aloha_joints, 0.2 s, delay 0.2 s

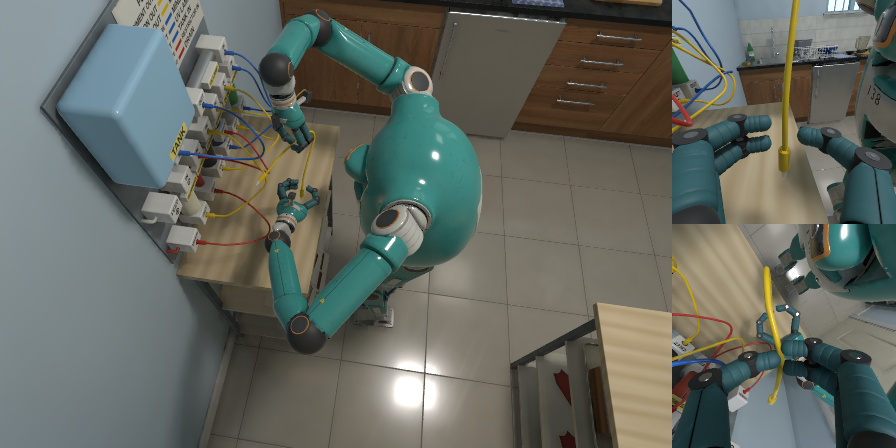R joints 124 36 -62 89 126 -102 -59, 318 46 1227, -12 8 -99, -86 50 14, 0, tips 0 -12 129, 12 5 130, -12 5 131. L joints 63 75 -73 126 -8 28 159, 317 29 1021, -10 -98 -18, -99 12 -11, 25, tips 0 22 130, 12 -20 130, -12 -20 130. Torso joints 478. Base. Camera 104 743 2109, 7 -48 -88, -99 -15 0
[1.107, 1.310, -1.272, 2.207, -0.148, 0.489, 2.775, 0.20, 0.000, 0.022, 0.130, 0.012, -0.020, 0.130, -0.012, -0.020, 0.130, 2.165, 0.621, -1.076, 1.554, 2.196, -1.787, -1.038, 0.00, 0.000, -0.012, 0.129, 0.012, 0.005, 0.130, -0.012, 0.005, 0.131, 0.478, 0.000, 0.000, 0.000]

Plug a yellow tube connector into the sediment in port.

[1.126, 1.312, -1.309, 2.202, -0.107, 0.492, 2.729, 0.09, 0.000, 0.015, 0.130, 0.012, -0.012, 0.131, -0.012, -0.012, 0.131, 2.158, 0.620, -1.078, 1.552, 2.195, -1.785, -1.042, 0.00, 0.000, -0.005, 0.125, 0.012, 0.001, 0.128, -0.012, 0.000, 0.127, 0.480, 0.000, 0.000, 0.000]
